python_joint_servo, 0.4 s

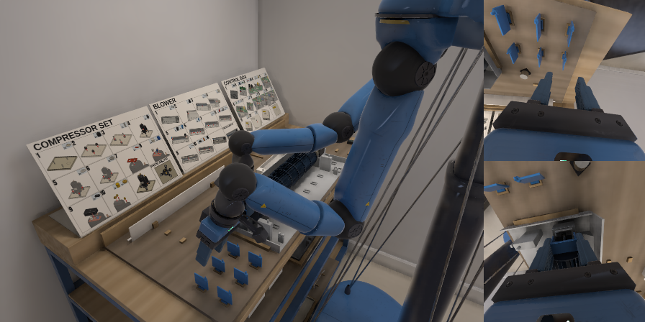R joints -54 46 51 0 -97 144, 437 274 98, 0 0 -100, 100 -1 0, 45. L joints 54 8 121 14 -112 -47, 367 519 151, 33 7 -94, -1 100 8, 46. Torso joints 703. Base. Camera -1 909 666, 50 -73 -46, -83 -56 -2
right.servo_j([-0.941, 0.801, 0.887, -0.001, -1.687, 2.518])
right.gripper.move(0.045)
left.servo_j([0.934, 0.133, 2.108, 0.246, -1.962, -0.816])
left.gripper.move(0.046)
torso.move(0.703)
base.move(0.000, 0.000, 0.000)

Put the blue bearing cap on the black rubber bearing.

right.servo_j([-0.941, 0.802, 0.856, -0.001, -1.656, 2.518])
right.gripper.move(0.035)
